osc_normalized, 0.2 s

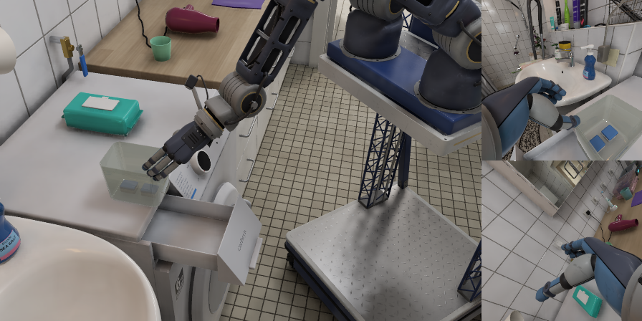R 623 -258 1298, 95 -28 11, -25 -95 -20, 81, tips 13 -10 103, 18 89 104, 3 89 105, -11 90 102. L 872 -15 999, 47 -50 -73, -79 -60 -10, 46, tips 13 -10 104, 18 -68 105, 3 -69 105, -10 -69 102. Camera 1120 719 1635, -40 -65 -64, -86 51 1

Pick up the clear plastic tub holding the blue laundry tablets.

[0.000, 0.000, 0.000, 0.000, 0.000, 0.000, -1.00, 0.000, 0.000, 0.000, 0.000, 0.000, 0.000, 0.000, 0.000, 0.000, 0.000, 0.000, 0.000, -0.006, 0.001, 0.003, 0.000, 0.000, 0.000, -0.13, 0.000, 0.000, 0.000, 0.000, 0.000, 0.000, 0.000, 0.000, 0.000, 0.000, 0.000, 0.000]
